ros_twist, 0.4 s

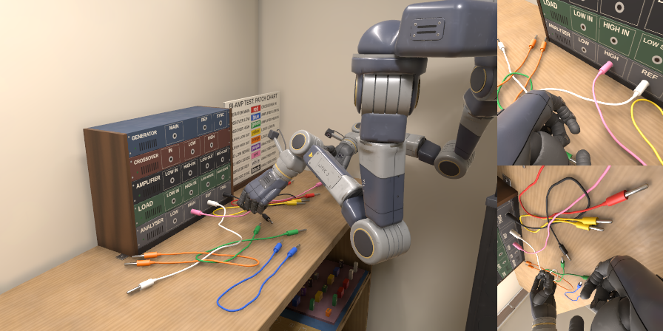R 473 -6 972, -26 93 27, 6 30 -95, 12, tips 17 28 107, 17 66 108, 6 44 75, -10 40 66, -21 39 60. L 460 245 884, 49 -17 -85, -6 -99 16, 11, tips 17 -28 106, 17 -65 108, 7 -43 74, -10 -40 66, -21 -39 59. Base. Camera -395 833 1311, 80 -53 -28, -56 -83 -1

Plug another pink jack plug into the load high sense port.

right_twist: {linear: {x: 0.000, y: 0.000, z: 0.000}, angular: {x: 0.00, y: 0.00, z: 0.00}}
right_gripper: {position: 0.012}
right_thumb: {thumb_x: 0.000, thumb_y: 0.000, thumb_z: 0.000}
right_index: {index_x: 0.000, index_y: 0.000, index_z: 0.000}
right_middle: {middle_x: 0.000, middle_y: 0.000, middle_z: 0.000}
right_ring: {ring_x: 0.000, ring_y: 0.000, ring_z: 0.000}
right_little: {little_x: 0.000, little_y: 0.000, little_z: 0.000}
left_twist: {linear: {x: -0.045, y: -0.106, z: -0.037}, angular: {x: 0.38, y: 0.09, z: -0.31}}
left_gripper: {position: 0.011}
left_thumb: {thumb_x: 0.000, thumb_y: 0.000, thumb_z: 0.000}
left_index: {index_x: 0.000, index_y: 0.000, index_z: 0.000}
left_middle: {middle_x: 0.000, middle_y: 0.000, middle_z: 0.000}
left_ring: {ring_x: 0.000, ring_y: 0.000, ring_z: 0.000}
left_little: {little_x: 0.000, little_y: 0.000, little_z: 0.000}
cmd_vel: {linear: {x: 0.000, y: 0.000}, angular: {z: 0.000}}
